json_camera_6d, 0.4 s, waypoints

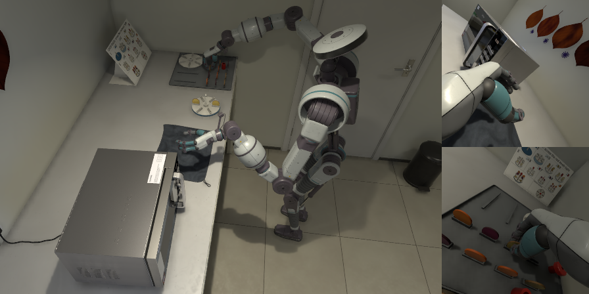R -76 -568 2431, -2 68 73, -99 -10 7, 0, tips 21 49 153, 33 69 154, 9 69 154. L -191 -43 1737, -90 -10 42, 37 -68 64, 56, tips 21 -20 153, 34 -96 154, 9 -96 154. Base. Camera 1439, 2 -68 -73
{"right": {"position": [-0.076, -0.568, 2.431], "rotation": [-0.117, 0.727, -0.676, -0.993, -0.098, 0.066], "gripper": 0.000, "thumb": [0.021, 0.049, 0.153], "index": [0.033, 0.069, 0.154], "middle": [0.009, 0.069, 0.154]}, "left": {"position": [-0.191, -0.043, 1.737], "rotation": [-0.222, -0.731, -0.645, 0.371, -0.675, 0.638], "gripper": 0.056, "thumb": [0.021, -0.020, 0.153], "index": [0.034, -0.096, 0.154], "middle": [0.009, -0.096, 0.154]}, "base": [0.000, 0.000, 0.000]}

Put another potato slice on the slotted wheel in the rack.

{"right": {"position": [-0.075, -0.600, 2.381], "rotation": [-0.117, 0.727, -0.676, -0.993, -0.098, 0.066], "gripper": 0.000, "thumb": [0.023, 0.062, 0.149], "index": [0.033, 0.064, 0.153], "middle": [0.008, 0.065, 0.152]}, "left": {"position": [-0.191, -0.043, 1.737], "rotation": [-0.222, -0.731, -0.645, 0.371, -0.675, 0.638], "gripper": 0.056, "thumb": [0.022, -0.020, 0.153], "index": [0.034, -0.097, 0.154], "middle": [0.009, -0.096, 0.154]}, "base": [0.000, 0.000, 0.000]}
